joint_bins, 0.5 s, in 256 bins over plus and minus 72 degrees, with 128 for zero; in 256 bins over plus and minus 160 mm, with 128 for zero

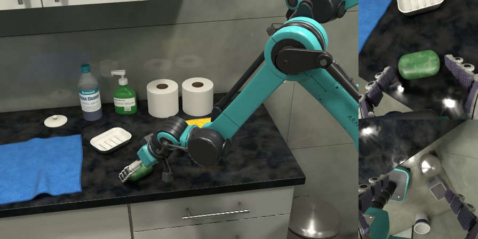R joints 13 21 123 0 90 -13, 520 -293 170, 0 0 -100, 0 -100 0, 116. L joints 9 50 147 13 54 -22, 731 235 25, 61 -10 -79, -16 -99 0, 108. Torso joints 229. Camera -4 966 845, 52 -66 -54, -79 -61 -3

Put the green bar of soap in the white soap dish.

128 128 128 128 128 128 255 128 129 127 128 128 128 175 128
